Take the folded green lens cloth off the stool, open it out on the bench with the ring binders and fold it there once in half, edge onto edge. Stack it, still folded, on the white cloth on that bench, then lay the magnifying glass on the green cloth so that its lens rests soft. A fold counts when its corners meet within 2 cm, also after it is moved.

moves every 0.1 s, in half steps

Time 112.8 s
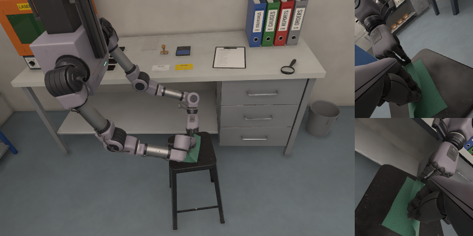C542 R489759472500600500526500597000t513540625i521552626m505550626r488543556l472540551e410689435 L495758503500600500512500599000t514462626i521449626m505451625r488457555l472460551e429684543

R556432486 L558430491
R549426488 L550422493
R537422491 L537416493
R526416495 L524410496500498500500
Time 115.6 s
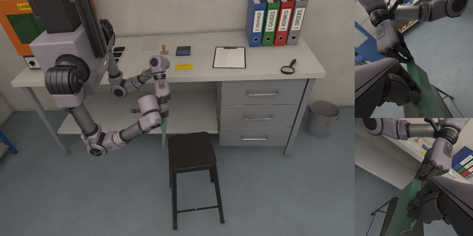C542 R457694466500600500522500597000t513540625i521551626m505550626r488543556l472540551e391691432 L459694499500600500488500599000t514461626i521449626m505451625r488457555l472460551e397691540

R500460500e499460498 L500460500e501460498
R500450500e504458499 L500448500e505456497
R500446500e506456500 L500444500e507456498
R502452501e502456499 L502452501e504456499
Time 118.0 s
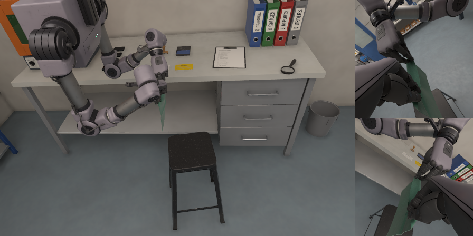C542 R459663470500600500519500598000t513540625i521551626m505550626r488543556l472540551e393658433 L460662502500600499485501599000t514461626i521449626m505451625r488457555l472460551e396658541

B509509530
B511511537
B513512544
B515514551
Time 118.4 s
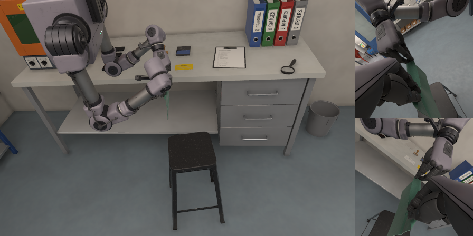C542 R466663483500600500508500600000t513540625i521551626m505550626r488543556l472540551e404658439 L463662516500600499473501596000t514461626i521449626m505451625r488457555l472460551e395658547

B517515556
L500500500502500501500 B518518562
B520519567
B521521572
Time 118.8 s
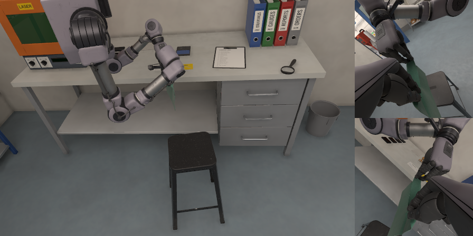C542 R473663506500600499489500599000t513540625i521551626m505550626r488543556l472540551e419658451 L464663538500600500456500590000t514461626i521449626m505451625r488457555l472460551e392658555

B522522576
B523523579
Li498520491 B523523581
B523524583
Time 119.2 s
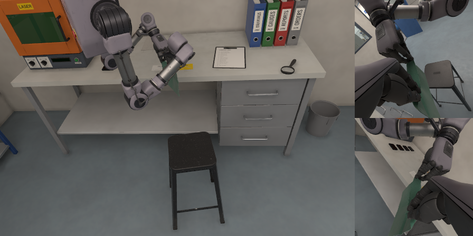C542 R476663537500600499466501594000t513540625i521551626m505550626r488543556l472540551e436658470 L460662565500600500437500577000t514461626i521449626m505451625r488457555l472460551e386658565

B524525585
L498500501 B525526588
B525525587
B525525587
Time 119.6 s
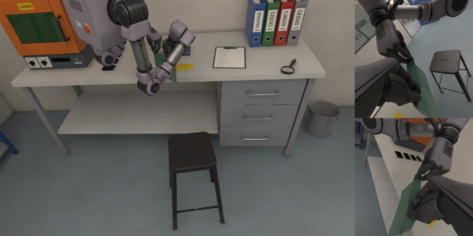C542 R470663570500600499443501582000t513540625i521551626m505550626r488543556l472540551e449658495 L447662594500600500419500559000t514461626i521449626m505451625r488457555l472460551e376658575

B525524585
R500500500502500501500 B524524584
B524524583
B523524581
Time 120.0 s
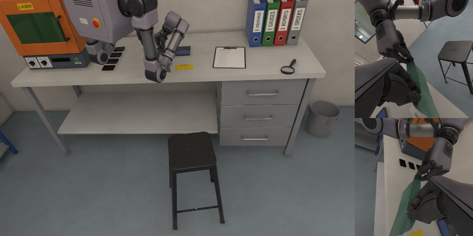C542 R457663600500600500425500566000t513541625i521551626m505550626r488543556l472540551e455658522 L429662617500600500407500537000t514461626i521449626m505451626r488457555l472460551e365658581

B522523577
B521522575
B520520570
Lt506460480 B519518564
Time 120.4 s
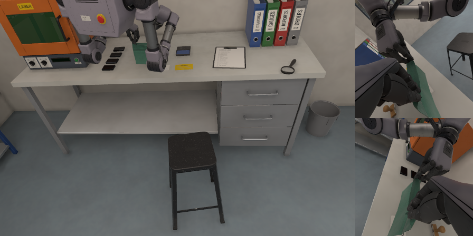C542 R440663622500600500413500549000t513541625i521551626m505550626r488543556l472540551e455658546 L409662633500600500401500516000t514461626i521449626m505451625r488457555l472460551e354658585

B518516559
B516515553
B514513547
B512511541
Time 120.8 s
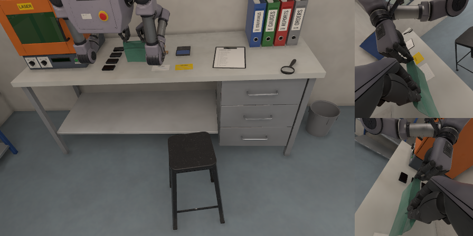C542 R426663635500600500406500535000t513541625i521551626m505550626r488543556l472540551e452658564 L393662641500600500400500501000t514461626i521449626m505451626r488457555l472460551e345658585

B510510535
B508508528
B506506521
B504503513
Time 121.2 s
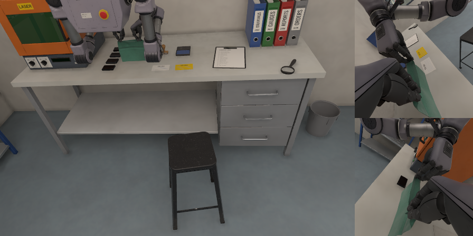C542 R418663641500600500404500528000t513541625i521551626m505550626r488543556l472540551e449658573 L385662645500600500400500493000t514461626i521449626m505451625r488457555l472460551e341658585

B502501506
hold
hold
hold
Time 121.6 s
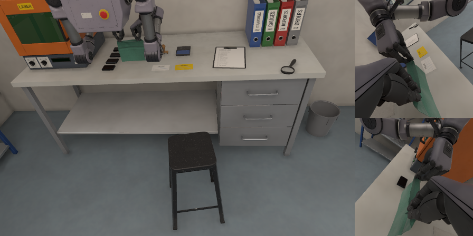C542 R417663642500600500404500527000t513541625i521551626m505550626r488543556l472540551e448658574 L385662645500600500400500493000t514461626i521449626m505451625r488457555l472460551e340658585

hold
hold
hold
R502500525 L502500525
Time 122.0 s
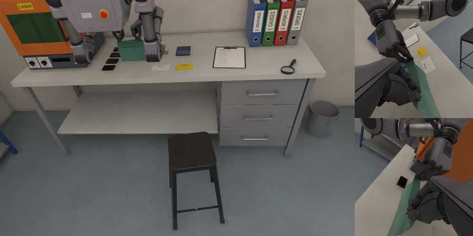C542 R417663642500600500404500527000t513541625i521551626m505550626r488543556l472540551e448658574 L385662645500600500400500493000t514461626i521449626m505451625r488457555l472460551e340658585

R503500552 L503502552
R505500582 L503500582
R505502597 L505502597
R506502609500498500500 L506502609
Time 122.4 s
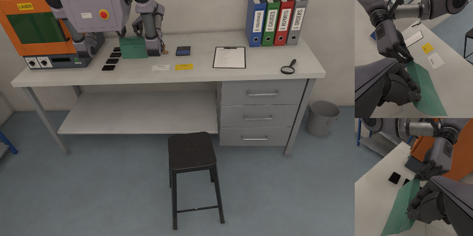C542 R418663660500600500404500527000t513541625i521551626m505550626r488543556l472540551e449656588 L386663663500600499400500493000t514461626i521449626m505451625r488457555l472460551e340656599

R505500611 L505502611502498501500
R505502611 L506502609
R506502609 L506502609
R507502612 L505502613
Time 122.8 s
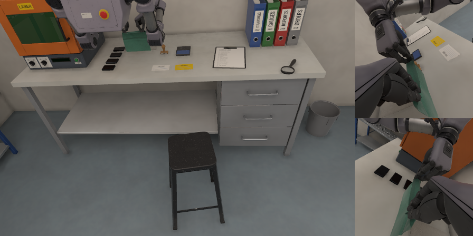C542 R419664683500600499403500526000t513541625i521551625m505550626r488543556l472540551e451650608 L387663686500600499400500492000t514461626i521449626m505451625r488457555l472460551e341650619

R505502611 L505502613
R505502611502498499500 L505504611502498499500
R505504611 L506504609
R505512599 L504512594502498501500
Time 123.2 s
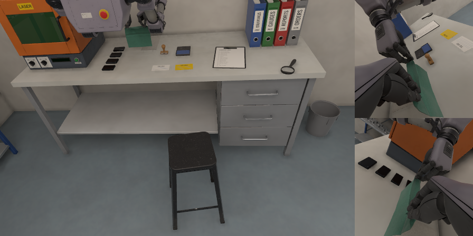C542 R421664706500600499403500525000t513541625i521551625m505550626r488543556l472540551e452637627 L388664710500600500400500492000t514461626i521449626m505451625r488457555l472460551e342639637

R504524571 L502524569
R502540525 L500544523
R498552483502500501500 L497554481
R496554447 L496554445
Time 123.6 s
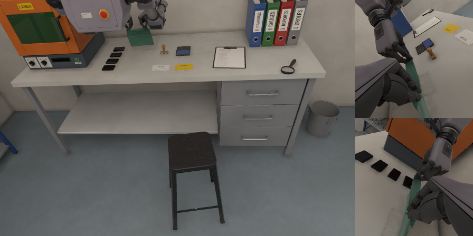C542 R421673710500600499403500525000t513541625i521551625m505550626r488543556l472540551e453633631 L388673712500600500400500491000t514461626i521449626m505451625r488457555l472460551e342635640

R493546432500498500500 L495544432500502500500
R493538426500496500500 L493536426500504500500
R493532424500496500500 L492534423500504500500
R493532419500496500500 L493532419500504500500
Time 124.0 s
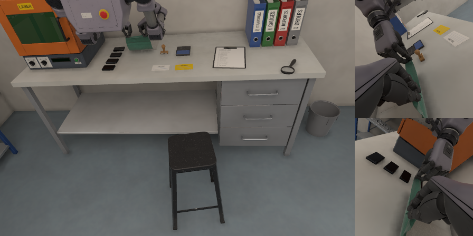C542 R419680694500600500403500523000t513541625i521551625m505550626r488543556l472540551e451644617 L386681697500600500400500494000t514461626i521449626m505451625r488457555l472460551e341646626

R495532420500494500500 L494532422500504500500
R493534424500494500500 L495534426500506500500
R494536428500494500500 L494536430500506500500
R494540430498494499500 L494540430498506499500
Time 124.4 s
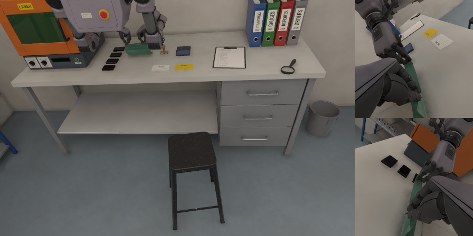C542 R418688678500600501402500519000t513541625i521550625m505550626r488543556l472540551e449652602 L385688681500600501400500498000t514461626i521449626m505451625r488457555l472460551e339653611

R495542432498494499500 L493542432498506499500
R494544436 L494544436
R494546438500496500500 L496546439500504500500
R494544445 L495544443
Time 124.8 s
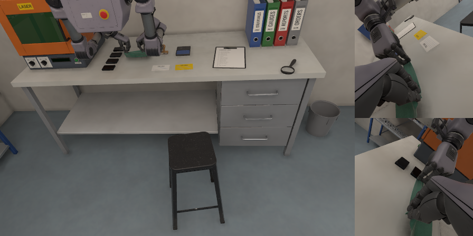C542 R417697665500600500401500515000t513541625i521551625m505550626r488543556l472540551e448656588 L384697668500600500400500501000t514461626i521449626m505451625r488457555l472460551e338657598

R495544449 L496544447
R496544451 L495542451
R496540453 L495540455
R496532462 L498534462
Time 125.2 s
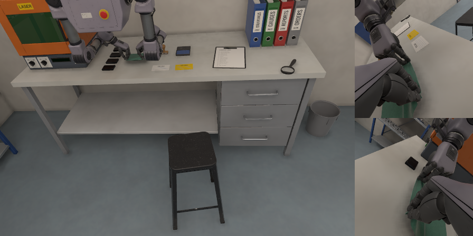C542 R416706655500600500401500515000t513541625i521550625m505550626r488543556l472540551e447658577 L383706658500600500400500501000t514461626i521449626m505451625r488457555l472460551e337658587

R497530466 L497530466
R498528468 L498528468
R498526468 L498526470
R498526470 L498526470
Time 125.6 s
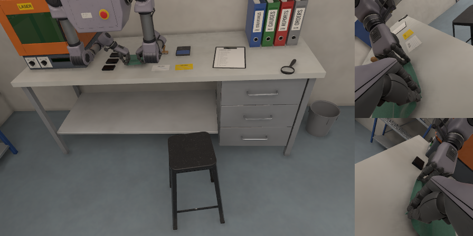C542 R415712648500600500401500515000t513541625i521550625m505550626r488543556l472540551e446658571 L383712651500600500400500501000t514461626i521449626m505451625r488457555l472460551e336658580

R497522474 L497522474
R498512485 L498512485
R499504496
hold
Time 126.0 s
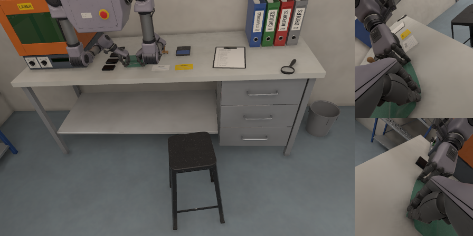C542 R415714645500600500401500515000t513541625i521550625m505550626r488543556l472540551e446658567 L382714648500600500400500501000t514461626i521449626m505451625r488457555l472460551e336658577

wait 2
R502504499t507537481 L496504499m500516490
R506506500t505526487i499490495m500491493r500499502l500499502 L494506498t504472487i499511495m500508493r500501502l500501502
R507506498t503501497i501509500m500508498r500498506l500499504 L492504500t502497497i501493500m500490499r500503506l500501504
R509504498t502482499i502517500m500518499r500499507l501498508 L492504500t501517499i502482501m500479500r500502506l501502508
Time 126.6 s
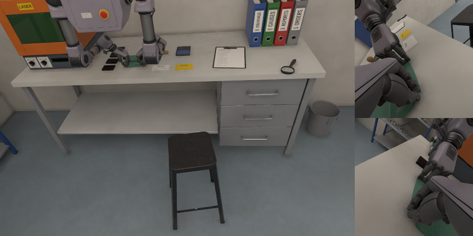C542 R416714645500600500401500515000t514541624i521555625m505555624r488541560l473539554e447658567 L381714648500600500400500501000t514459624i521444626m505446624r488459559l473461554e335658577

R507504498t501476500i502519500m500523500r500499506l501498506 L492504498t501523499i502479499m500482500r500502507l501502506
R506500500t500478501i502517500m500518502r500499505l500499504 L494502498t500522500i502479499m500482501r500501506l500501504
R509500498t500489500i501515499m500508501 L494504498t500509500i502483498m500492500
R509500498l500500501 L494502500i501489498l500500501
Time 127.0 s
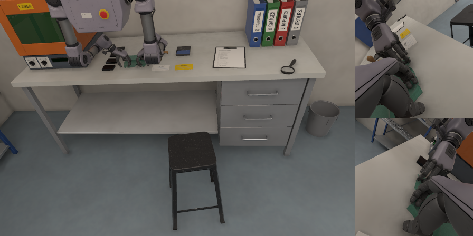C542 R418714645500600500401500515043t515518624i523577625m505575625r489540566l473538559e448658567 L380714648500600500400500501042t515482624i523422624m505426625r489460566l473462559e334658577

R507502498t500501500i500501500 L494502500
R507502498i500497501 L494502500i500501501
R507500498 L492502500i499506502
R507500498i500498500 L492502498i499507502m500500501
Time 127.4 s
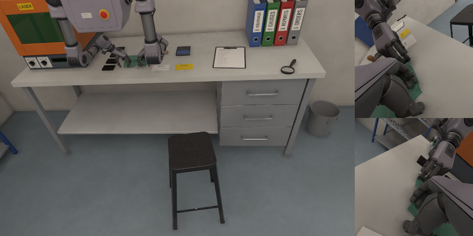C542 R419714645500600500401500515041t515519624i523575625m505575625r489540566l473538560e450658567 L379714648500600500400500501041t515480624i523422625m505426625r489460566l473462560e333658577

R506502500i500499500 L492502498
R506502500 L492502498i500504500
R506500500 L492502500
R507498498 L494500500
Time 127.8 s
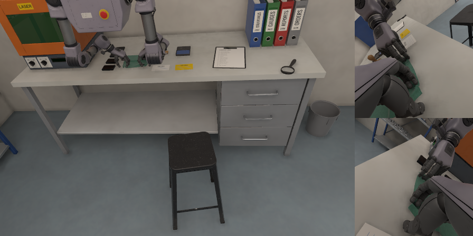C542 R420714645500600500401500515041t515519624i523575625m505575625r489540566l473538560e451658567 L377714648500600500400500501040t515481624i523426625m505426626r489460566l473462560e331658577

R504484499 L496486499
R502466501 L498468499
R500452506500504500500 L498452508500498500500m500500499
R504446516500508500500 L497444518500492500500i500499500
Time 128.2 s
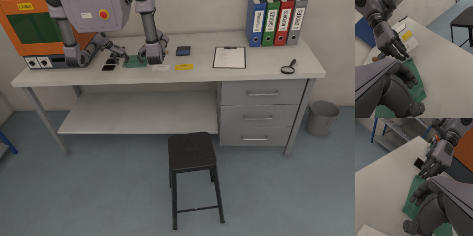C542 R421707645500600500402500517041t515519624i523575625m505575625r489540566l473538560e452658566 L376707649500600500400500500040t515481625i523427625m505426625r489460566l473462560e330658577

R512446534500516500500 L495444536500484500500
R518448550500524500500 L492448552500474500500
R522450564499532502500 L491448566500468500500
R523448568499536502500 L489448572500466500500
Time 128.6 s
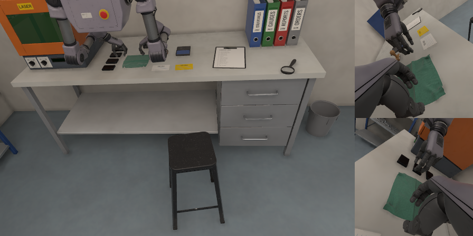C542 R425696656500600500407500536041t515519624i523575625m505575625r489540566l473538560e455658572 L375695660500600500402500480040t515481625i523426625m505426625r489460566l473462560e327657583

R523448568500534500500 L489450572500466500500
R523454562501532498500 L489454565500468500500
R518464550500526500500 L490462551500474500500
R512474534500518500500 L494472538500482500500
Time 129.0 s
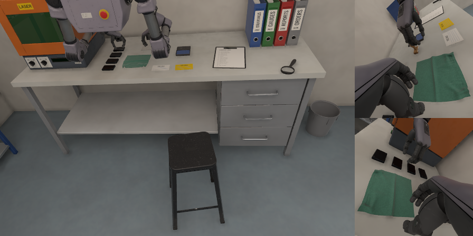C542 R429687668500600500416500554041t515519624i523575625m505575625r489540566l473538560e459657581 L373687673500600500408500460040t515481625i523426625m505426625r489460566l473462560e325656593

R507484519500510500500 L497486520500490500500
R502494507 L498496506
hold
hold
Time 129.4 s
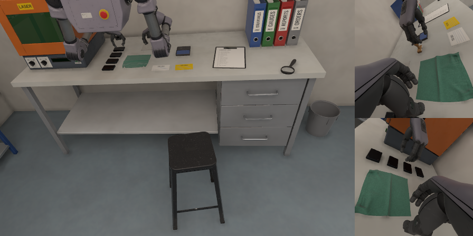C542 R430685670500600500418500557041t515519624i523575625m505575625r489540566l473538560e460657583 L372685675500600500409500458040t515481625i523426625m505426625r489460566l473462560e325656595

hold
hold
R494510509500492500500t500503500i500497500m500496500 L506508508500506500500t500496500i500503500m500503500
R489518520500484500500t500507500i499493500m500493500 L512518518500514500500t500495500i499507500m500506500
R485526533500478500500t500510500i499491500m500495500 L517524529500522500500t500495500i500505500m500509501
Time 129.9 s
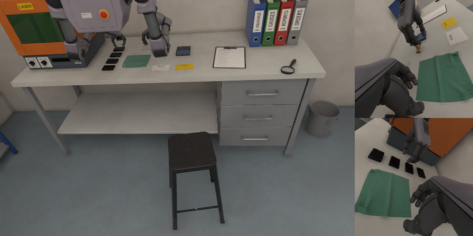C542 R428687671500600500415500552035t515522624i523572625m505571625r489540566l473538560e458656585 L373687676500600500407500462034t515478625i523429625m505429625r489460566l473462560e326656597

R481530539500474500500t500504500i500495500m500495500 L522530535500528500500t500495500i500505500m500504501
R478536542500472500500t500504500i500496500m500495500 L525534538502530501500t500495500i500505500m500504500
R478538544502470501500t500502499m500498499 L528536541502532501500t500495500
R479542540502470501500t501510497i500494498m500495498r500500498l500500498 L527536540500532500500t500497499i500502500m500504499r500500499
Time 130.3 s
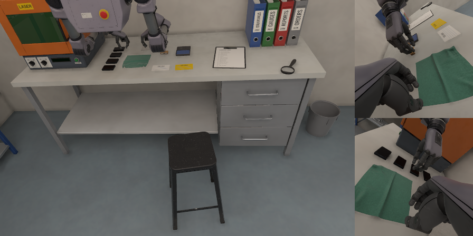C542 R424695680500600500406500534022t515528624i522565625m505565625r489540566l473538560e454654597 L378694684500600500401500483022t515473625i522435625m505435625r489460566l473462560e333654608

R479546538500472500500t500501500i500499500m500499500r500500501l500499500 L525540538500532500500t501491498i500504499m500505499r500500498l500500498
R483552531500478500500t500503500i500498500m500498500r500500499l500500499 L518552532500526500500t500499500i500501500m500501500r500499500l500501500
R490552522500484500500t500507498i500496499m500496499r500500497l500501498 L515560521500516500500i500499500m500498500r500500501l500500501
R495552509t500498500i500501500m500500501r500500501l500500501 L508560508500508500500r500500501l500500501
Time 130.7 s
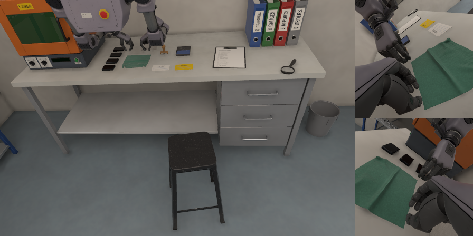C542 R421705687500600499402500518013t516534623i522561625m505563624r489540565l473538558e452649608 L383705691500600500400500501017t515469624i522437625m505437625r489460566l473463559e338650619

R497546503t499495501i500503501m500502501r500500502 L501552502
R500536500r500500502l500500502 L498536499t500501500
R500526500t500497501 L501524498
R502520501 L500518500
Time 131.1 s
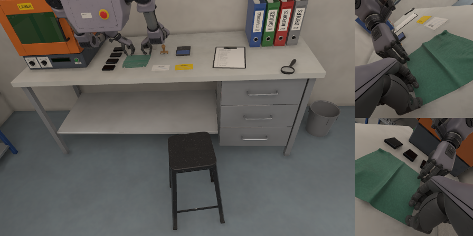C542 R420713687500600499401500517020t515530624i522564626m505564625r489540566l473538560e452648611 L383713691500600500400500503020t515471624i522435625m505435625r489460566l473463560e339649621

R500514500 L500514500
R500508500 L500508500
hold
Ri500501500
Lm500500501
Rt499501500i500499500m500499500 Lt499499500i500500501
